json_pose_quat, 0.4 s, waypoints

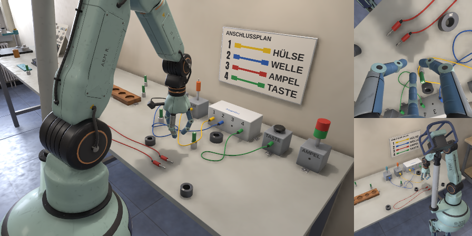R 320 176 104, 0 0 -100, 69 72 0, 30, tips 0 -23 146, 20 12 147, -20 11 147. Base. Camera -20 -551 574, 38 80 -46, 91 -42 0
{"arm": {"position": [0.320, 0.176, 0.104], "rotation": [0.000, -0.373, -0.928, 0.001], "gripper": 0.030, "thumb": [0.000, -0.023, 0.146], "index": [0.020, 0.012, 0.147], "middle": [-0.020, 0.011, 0.147]}, "base": [0.000, 0.000, 0.000]}

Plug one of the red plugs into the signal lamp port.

{"arm": {"position": [0.315, 0.179, 0.105], "rotation": [-0.003, -0.368, -0.930, 0.002], "gripper": 0.031, "index": [0.021, 0.011, 0.147], "middle": [-0.020, 0.011, 0.146]}, "base": [-0.003, 0.001, 0.000]}
